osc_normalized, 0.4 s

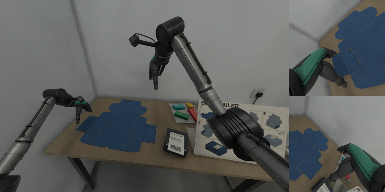R 589 -93 1120, 0 0 -100, 100 0 0, 96, tips 15 -12 123, 21 106 124, 4 106 125, -13 107 122, -28 104 102. L 660 318 871, -9 2 -100, -97 21 9, 96, tips 15 12 123, 21 -106 124, 4 -106 125, -13 -107 122, -28 -104 102. Base. Camera 166 -6 1289, 86 -9 -50, -10 -100 2

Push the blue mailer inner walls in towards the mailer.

[0.000, 0.000, 0.000, 0.000, 0.000, 0.000, -1.00, 0.000, 0.000, 0.000, 0.000, 0.000, 0.000, 0.000, 0.000, 0.000, 0.000, 0.000, 0.000, 0.000, 0.000, 0.000, 0.000, 0.000, 0.000, 0.000, 0.000, 0.000, -1.00, 0.000, 0.000, 0.000, 0.000, 0.000, 0.000, 0.000, 0.000, 0.000, 0.000, 0.000, 0.000, 0.000, 0.000, 0.000, 0.063, 0.341, -0.057]
